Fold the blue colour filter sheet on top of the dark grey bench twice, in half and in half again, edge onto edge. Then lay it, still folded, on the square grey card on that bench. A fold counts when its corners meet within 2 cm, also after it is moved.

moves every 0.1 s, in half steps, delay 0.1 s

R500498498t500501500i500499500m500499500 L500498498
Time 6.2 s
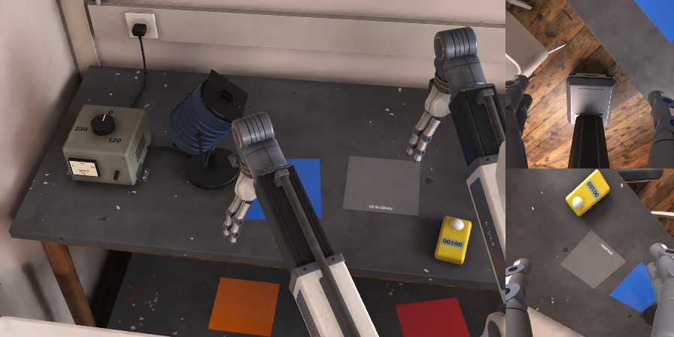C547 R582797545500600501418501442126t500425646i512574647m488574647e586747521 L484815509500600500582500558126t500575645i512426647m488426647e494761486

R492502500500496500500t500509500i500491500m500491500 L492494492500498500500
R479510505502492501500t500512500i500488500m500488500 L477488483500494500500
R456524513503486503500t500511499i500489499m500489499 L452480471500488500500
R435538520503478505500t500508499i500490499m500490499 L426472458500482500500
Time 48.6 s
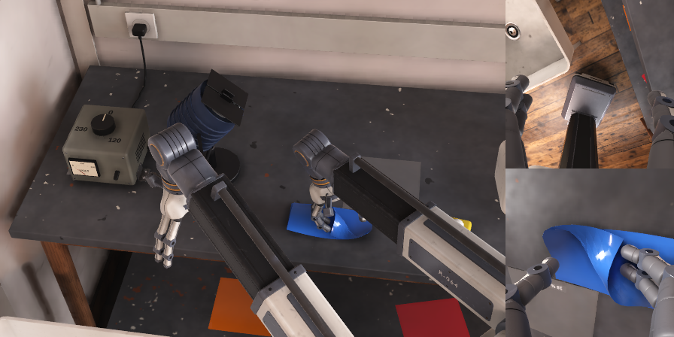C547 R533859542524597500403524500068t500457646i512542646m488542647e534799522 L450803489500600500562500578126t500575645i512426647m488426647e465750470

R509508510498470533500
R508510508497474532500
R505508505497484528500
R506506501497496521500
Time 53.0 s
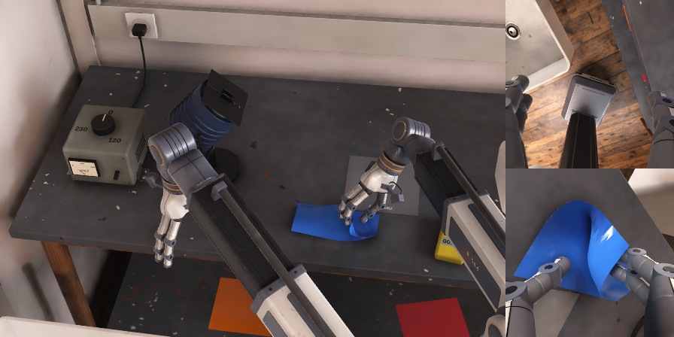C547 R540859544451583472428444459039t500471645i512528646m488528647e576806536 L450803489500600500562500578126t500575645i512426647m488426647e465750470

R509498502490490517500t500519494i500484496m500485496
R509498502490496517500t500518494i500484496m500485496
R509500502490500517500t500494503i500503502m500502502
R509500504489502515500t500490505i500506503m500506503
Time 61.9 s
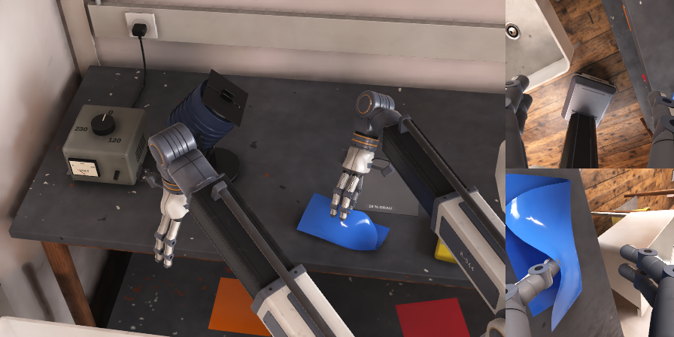C547 R532845538469574440466433434065t500458645i512541647m488541647e560800550 L450803489500600500562500578126t500575645i512426647m488426647e465750470

hold
hold
hold
hold
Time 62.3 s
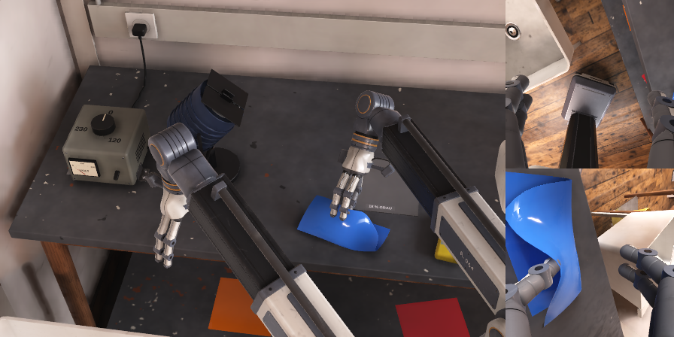C547 R532845538469574440466433434065t500458645i512541647m488541647e560799550 L450803489500600500562500578126t500575645i512426647m488426647e465750470

hold
L512502507t500492500i500509500m500509500
L525510517t500488500i500512500m500512500
L543520531499500502500t500489500i500511500m500511500
L556528542499498502500t500491500i500511500m500511500
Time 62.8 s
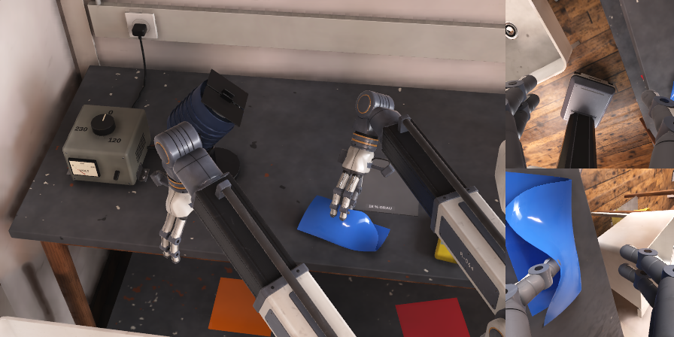C547 R532845538469574441466433434065t500458645i512541647m488541647e560799550 L455805493500600500562500578109t500564646i512437647m488437647e469752473

L564534550t500493500i500511500m500511500
L564534550498496500500t500494500i500511500m500511500
L564536550t500494500i500511500m500511500
L564536550t500494500i500510500m500510500
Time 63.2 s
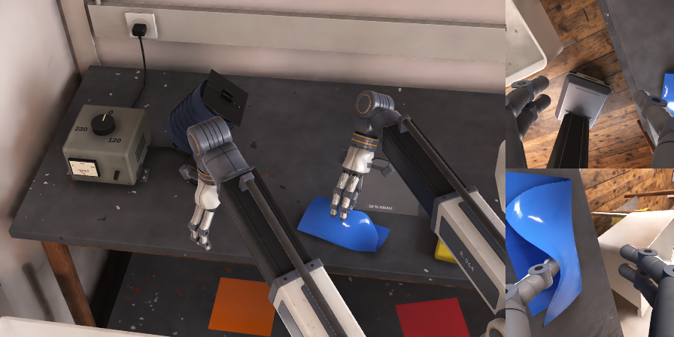C547 R532845538469574441466433434065t500458645i512541647m488541647e560799550 L467813503499600498561502580088t500556646i512450647m488450647e480758483

L566536550500498502500t500493500i500504500m500504500
L564536550t500492500i500503500m500503500
L563538548498498500500t500500499i500501500m500501500
L563538548498496500500t500494500i500509499m500509499
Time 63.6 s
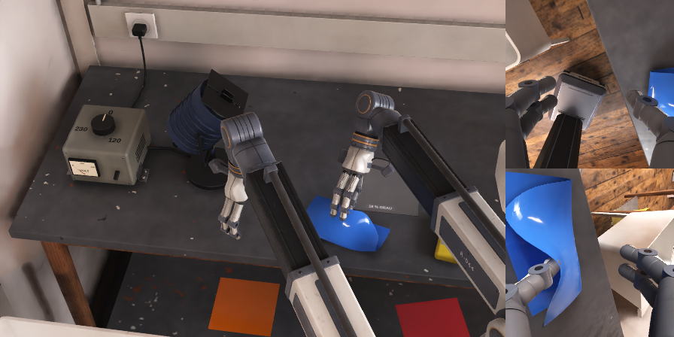C547 R532845538469574441466433434065t500458645i512541647m488541647e560799550 L480821514498600497560503580075t500549646i512456647m488456647e492765493

L563540548t500499500i500501500m500501500
L561542547t500495500
L559544545500498500500i500497500m500497500
L558546543
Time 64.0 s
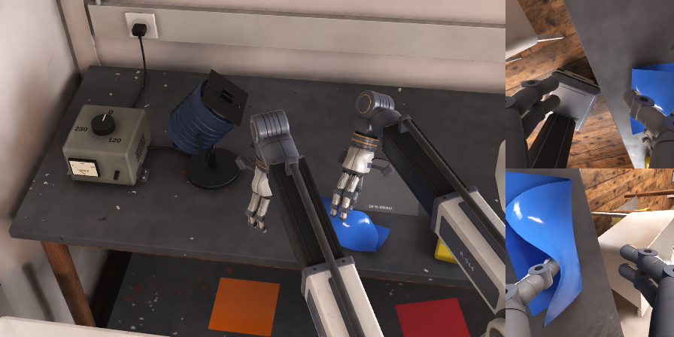C547 R532845538469574441466433434065t500458645i512541647m488541647e560799550 L493830524497600496558505581070t500545646i512458647m488458647e502773502

L553556539500498500500
L545564532
L532572523
L524576515
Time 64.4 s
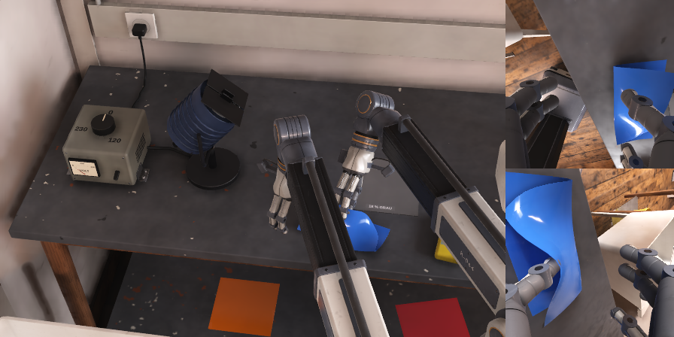C547 R532845538469574441466433434065t500458645i512541647m488541647e560799550 L502844532497600496557505582070t500544646i512457647m488457647e510784510

L514572507
L509564502
L504550499
L502540500500500502500
